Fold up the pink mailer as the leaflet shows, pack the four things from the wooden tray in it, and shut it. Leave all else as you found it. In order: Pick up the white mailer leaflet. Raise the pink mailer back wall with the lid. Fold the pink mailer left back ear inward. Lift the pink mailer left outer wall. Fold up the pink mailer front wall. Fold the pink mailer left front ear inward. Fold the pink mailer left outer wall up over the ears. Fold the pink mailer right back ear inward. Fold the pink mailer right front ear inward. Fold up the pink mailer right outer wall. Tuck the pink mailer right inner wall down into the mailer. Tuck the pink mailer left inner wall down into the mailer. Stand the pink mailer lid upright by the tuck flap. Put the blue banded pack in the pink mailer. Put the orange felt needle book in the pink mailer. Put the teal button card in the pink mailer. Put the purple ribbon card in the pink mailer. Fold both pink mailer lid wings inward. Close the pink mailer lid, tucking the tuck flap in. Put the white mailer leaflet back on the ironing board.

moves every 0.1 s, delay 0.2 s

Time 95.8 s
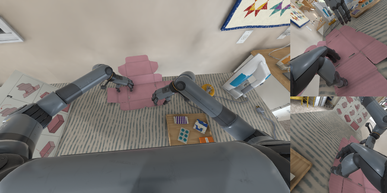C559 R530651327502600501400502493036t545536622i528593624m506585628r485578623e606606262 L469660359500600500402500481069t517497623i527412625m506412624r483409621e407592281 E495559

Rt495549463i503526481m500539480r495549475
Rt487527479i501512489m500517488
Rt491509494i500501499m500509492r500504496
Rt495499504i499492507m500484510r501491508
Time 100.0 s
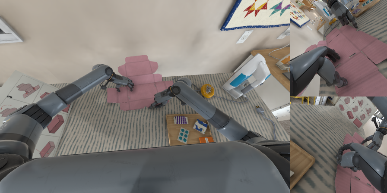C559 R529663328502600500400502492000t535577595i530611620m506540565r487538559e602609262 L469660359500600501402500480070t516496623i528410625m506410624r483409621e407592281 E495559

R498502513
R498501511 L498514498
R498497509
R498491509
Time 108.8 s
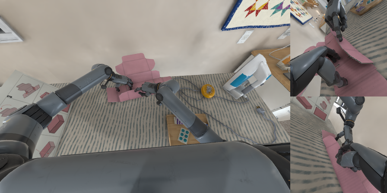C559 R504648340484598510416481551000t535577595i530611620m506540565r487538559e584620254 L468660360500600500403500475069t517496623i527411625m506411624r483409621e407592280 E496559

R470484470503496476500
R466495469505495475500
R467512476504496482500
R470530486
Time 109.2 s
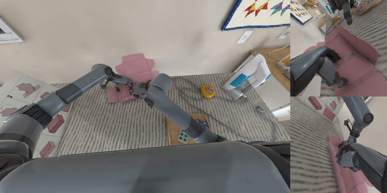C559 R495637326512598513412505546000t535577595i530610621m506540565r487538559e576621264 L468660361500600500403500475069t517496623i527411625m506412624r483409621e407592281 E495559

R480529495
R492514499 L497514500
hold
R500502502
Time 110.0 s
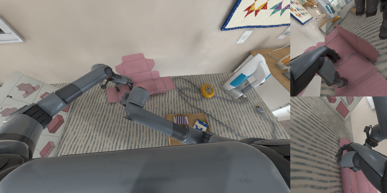C559 R485647320523596516411514544000t535577595i530610621m506540565r487538559e571621265 L468660361500600500403500475069t517496623i527411625m506411624r483409621e407592281 E495559

R495505528
R494502528
R496501528
R501501528
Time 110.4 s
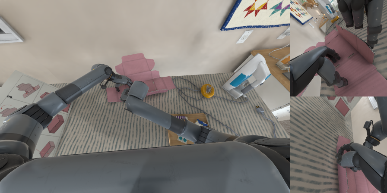C559 R484649330523596516410514541000t535577595i529610621m506540565r487538559e568619272 L468660361500600500403500475069t517496623i527411625m506411624r483409621e407592281 E495559

R506502527
R513502524i500501500
R518501521
R514501515
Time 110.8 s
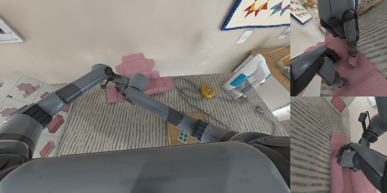C559 R485649341523596516410515541000t535577595i529610621m506540565r487538559e568617277 L468660361500600500403500475069t517496623i527411625m506411624r483409621e407592281 E495559

hold
R495500499
R486496491i500499500
R484482485
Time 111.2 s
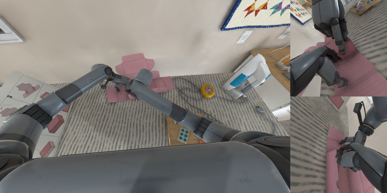C559 R489649345522596516410514541000t535577594i530611620m506540565r487538559e569617277 L468660361500600500403500475069t517496623i527411625m506411624r483409621e407592281 E495559

R487467482i500499500
R505469495497495502500
R526481514493488505500
R541491527491484507500
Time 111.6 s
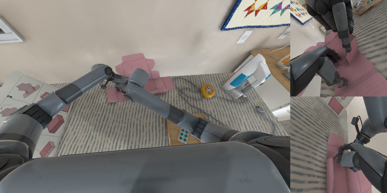C559 R484638337521596516409513540000t535577594i530610620m506540565r487538559e568616278 L468660361500600500403500475069t517496623i527411625m506411624r483409621e407592281 E495559

R548496534490482508500e525488511
R549498537489481508500e520486516 L498514500
R548498536489481508500e516482521
R534498527492487506500
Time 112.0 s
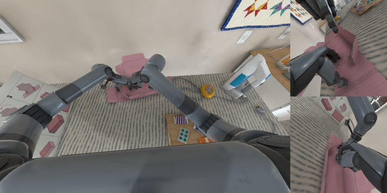C559 R501634348509599508401508515000t535577594i530610620m506540565r487538559e578612283 L467660361500600500403500475069t517496623i527411625m506411624r483409621e407592280 E495559

R514499513
hold
hold
R499502503500500500500
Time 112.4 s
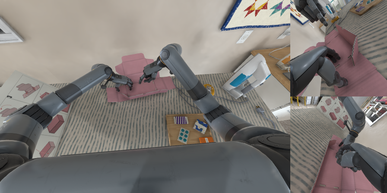C559 R513633355502600499400502499000t535577594i530610620m506540565r487538559e580608287 L468660361500600500403500476069t517497623i527411625m506412624r483409621e407592280 E495559

hold
hold
Rt500491511i500499501m500499507r500499502
Rt495463528i500498502m500505530r501496516
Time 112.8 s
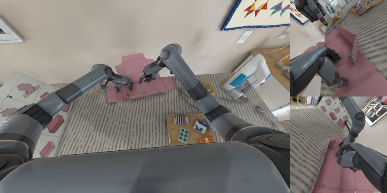C559 R513633355502600500400502499000t535577594i530610620m506540565r487538559e581608287 L468660361500600500403500475069t517496623i527411625m506412624r483409621e407592281 E495559

Rt490435530i500496503m500528552r500516551
Rt486426516m500560549r497550559
Rt486447501m500554527r495567540
Rt491470495m500533506r495553511
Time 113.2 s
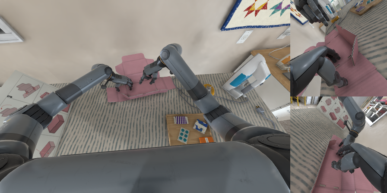C559 R513633355502600500400502499054t526517627i529607623m506567619r487552611e581608287 L468660361500600500403500475069t517496623i527411625m506412624r483409621e407592281 E495559

Rm500518499
Rr499510498
hold
R500504504t499504501i500497501m500495500r500497499
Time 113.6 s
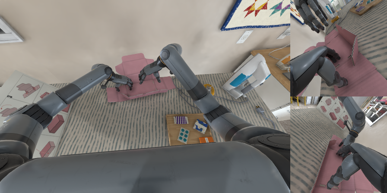C559 R513633355502600500400502499096t518488622i529606624m506606625r482605622e581608287 L468660361500600500403500475069t517496623i527411625m506412624r483409621e407592281 E495559

R499510504t499510502i499491501m500488500r501491500
R498516505t499514501i499489501m500488500r501488500
R499518505t500514501i499488500m500488500r501488500
R499518505t500511500i499489500m500488500r501488500
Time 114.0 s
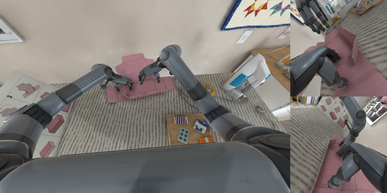C559 R512636356502600500400502499083t517497624i528597625m506596625r483597621e580608287 L468660361500600500403500475069t517496623i527411625m506412624r483409621e407592281 E495559

R499518505t500502500i500499500m500499500r501494500
R499518505t500512500i500494500m500497500r500495500
R498518505t500503500i500497500m500497500
R498518504t500502500i500496500m500495500
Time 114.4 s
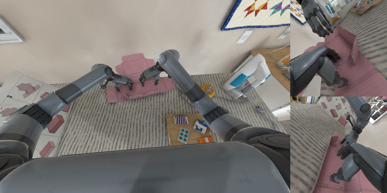C559 R512643357502600500400502499065t517507624i527589625m506589625r484586621e579609286 L468660361500600500403500475069t517496623i527411625m506412624r483409621e407592281 E495559

R499518504t500505500i500497500m500498500
R499517505t500499500i500500499
R499517505i500499500
R499517505
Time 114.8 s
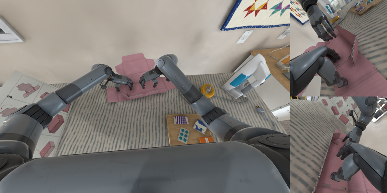C559 R512651357502600499400502499055t517513624i527584625m506585625r484584621e578610286 L468660361500600500403500475069t517496623i527411625m506412624r483409621e407592281 E495559

R499518504
R499517503
R500516502
R500516502
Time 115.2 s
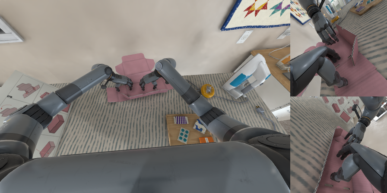C559 R511657358501600500400501499058t517510624i527584625m506585625r484584621e577610285 L468660361500600500403500475069t517496623i527411625m506412624r483409621e407592281 E495559

R500516503
R501516503 L497512500
R501516503m500501500 L498506501498499502500
Ri500502500 L498499502498499502500
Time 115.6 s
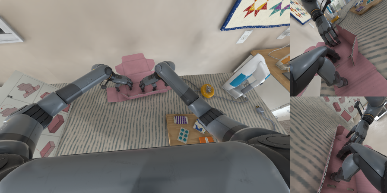C559 R511661359500600500400500499057t517509624i527583625m506583624r484584621e576611286 L467660362500600501403500475068t517496623i527410625m506411624r483409621e407592281 E495559

L499492503499499502500
R503516502t500501500m500502501 L499486505t500501500
Ri500503501 L499484505499499500500i500499500
Rt499502500i500504501 L499480503499499500500
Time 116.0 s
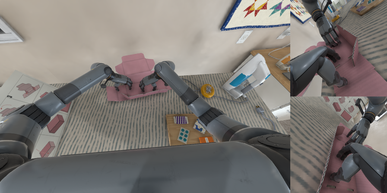C559 R511660358500600500400500498058t517508624i527582624m506583624r484584621e576611286 L467656361498600500404498473068t517495623i527411625m506410625r483409621e406591280 E495559

Rm500502501 L499466500500499500500
Rt499502500 L497454496
Rt499502500i500504501m500502501 L493453492499500499500e480479493
Ri500505500 L487462487499502497500
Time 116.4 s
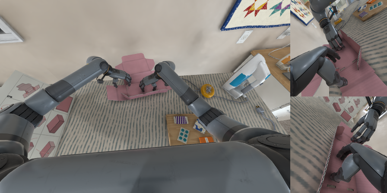C559 R511660358500600500400500498058t517509624i527582625m506584624r484584621e576611286 L466641359498600500404498472069t517496623i527410625m506410625r483409621e400586279 E495559

Rt499502500m500502501 L476479478501505492500
Rm500502501 L465493469502506488500
L459500464502507486500
L463502468501507487500
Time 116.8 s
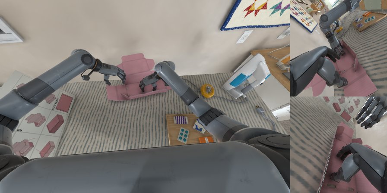C559 R511660358500600500400500498058t517509623i527583625m506584624r484584621e576611285 L457629348508600503403509477069t517496623i527410625m506410625r483409621e389580267 E495559

L480502484500504492500
Rt498503500i501506501 L494503499
Rm500503501
hold
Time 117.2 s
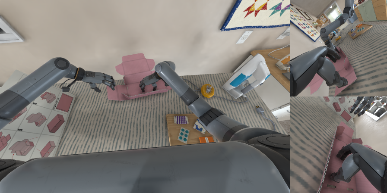C559 R511660359500600500400500499058t517509623i527583625m506584624r484584621e576611286 L448629339521598504404521484069t517496623i527410625m506410625r483410621e384578255 E495559

hold
hold
L498503504
Ri501506500 L497503505
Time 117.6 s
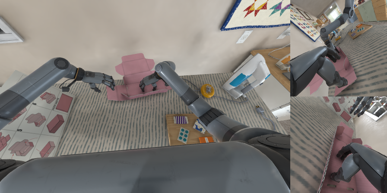C559 R511660359500600500400500499058t517510623i527583625m506585625r484584621e576611286 L448629339521598504404521484069t517496623i527410625m506410625r484410621e384578255 E495559

hold
Rm500501501
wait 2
L499503504t501500500
Lt519495501i501491498m500495500r500499500
Ri501507500 Lt545467494i503474492m500482500r499488499
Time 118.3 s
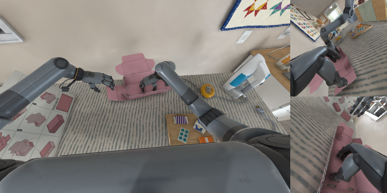C559 R511660359500600500400500499058t517510623i527583625m506584625r484584621e576611285 L447629339521598503404521484069t517496623i527410625m506410625r484410621e384578255 E495559

Rt498501501 Lt554441478i504460482m500456491r498474496
Rm500501501 Lt534425460i504461477m500449481r496458484
Lt496431457i503478484m500461479r497466483
Rt497501500i501507499 Lt483457472i501491492m500482486
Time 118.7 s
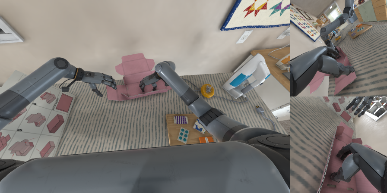C559 R511660359500600500400500499057t517510624i527583625m506584625r484584621e576611286 L447630339521598503404521484062t572454611i531376613m506376621r482389619e384578255 E495559

Lt486483490i500496496r499494495
Rm500501501 Lt493498502i500502502m500510508r500501501
Lt494508511i499511510m500553523r503526514
R503516502i500500501 Lt487514515i497524518m500598500r507578508
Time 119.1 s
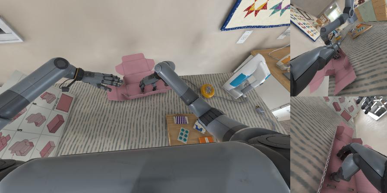C559 R511660358501600500400501499061t517508624i527589624m506583624r484584621e576611285 L447630339521598503404521484029t563400576i533360600m506349604r479362603e384578255 E495559

Ri500499501m500503502 Lt479519514m500592456r508594467
Rt497504499i500498501 Lt481516510m500551440r505564442
Ri500497500m500504502 Lt487507501i499509504m500512461r501521451
Lt494504501
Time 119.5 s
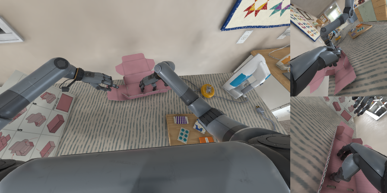C559 R511660359500600500400500499061t517508624i527589625m506583624r484584621e576611285 L447630339521598504404521484000t545416593i530383617m506457589r487456594e384578255 E495559

Ri500496500 Lt497502500m500500496r500500494
Rt499504500i500498500m500502501 L500506504t499501500
Rt500508500i500496500m500500501 L501521505t500501500
Rt501511500i500494500m500499500 L501537505500501499500
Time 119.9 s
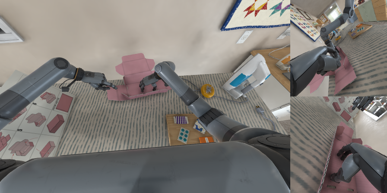C559 R511660358500600500400500499061t517508623i527588624m506583624r484584621e576611285 L447630339521598504404521484000t535422594i530389620m506460565r487463560e384578255 E495559

L501544505500501498500
Rt500510500 L501544505500501498500e511518505
Rt500509500 L501541505500501499500
Ri500495501 L502537505
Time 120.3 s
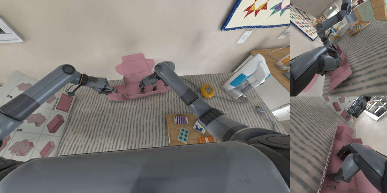C559 R511661358500600500400500499061t517508623i527588624m506582624r484584621e576611285 L448645340523597503404523485000t536423594i530390620m506460565r487463559e389586257 E495559

L502532505
L502524508
L505514516500497500500
Rt500509500 L510506523500494500500
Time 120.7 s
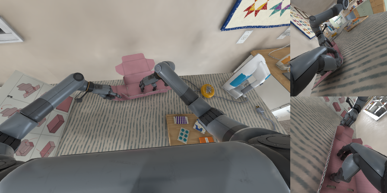C559 R511661358500600500400500499061t517508623i527589625m506583624r484584621e576611286 L448660341524597503404524486000t536423594i530390620m506460565r487463559e394593259 E495559

Rt500510500i500494500 L516502523500493500500
L522500517500493500500
L525499511500493500500
L527500506500493500500e501501501
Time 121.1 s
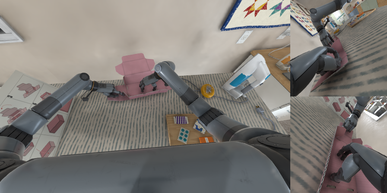C559 R511661358500600500400500499061t517508623i527589624m506583624r484584621e576611286 L454662348524597505405524478000t536423594i530390620m506460565r487463559e397595263 E495559

L527502500500493500500
L526504495500494500500i500499500
Rt500508500i500495501 L524507489500494500500
L519507488500494500500i500499500
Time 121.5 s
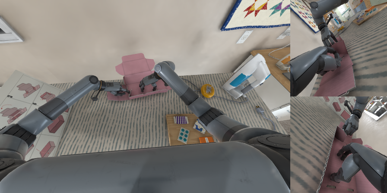C559 R511661358500600500400500499061t517508623i527589624m506583624r484584621e576611286 L465661348523597508408524469000t536423594i529391621m506460565r487463559e398596263 E495559

L510505493i500499500
L500502502i500499500
Rt500510500i500494500 L487500512499503500500
Rt500511500i499493500 L476497519499506500500i500499499
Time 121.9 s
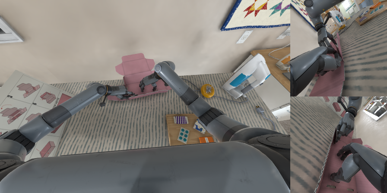C559 R511660359500600500400500499061t517508623i527589625m506583624r484584621e576611286 L472663344522597509410524463000t536423594i529390621m506460565r487463559e397597260 E495559

L470496517500507500500
L470495514499506501500
Rt500510500 L475487520498505504500i500501500
Ri500494501 L482477525498505506500
